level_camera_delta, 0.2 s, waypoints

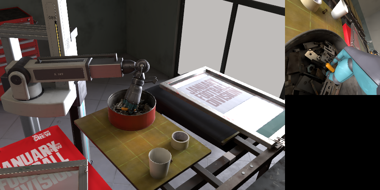R -39 838 1178, -28 94 17, -11 15 -98, 7, tips 15 29 122, 15 66 123, 6 36 87, -8 32 79, -18 32 71. Camera 896, 1 54 84, 100 -2 0

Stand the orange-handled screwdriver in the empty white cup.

R500499501500500500493t500505500i501495499m500500499r500500499l501500501
